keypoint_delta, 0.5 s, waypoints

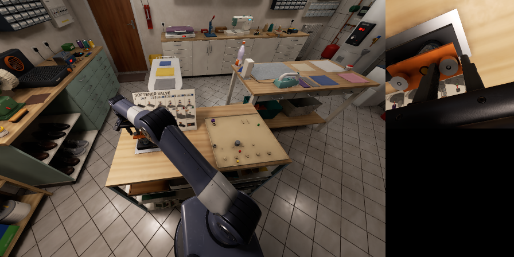R -352 608 497, 1 100 0, -100 1 -7, 34. Base. Head -8 49. Camera 754, 0 75 66, 100 0 0

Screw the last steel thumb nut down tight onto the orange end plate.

R501499501480501497518500501 E499500
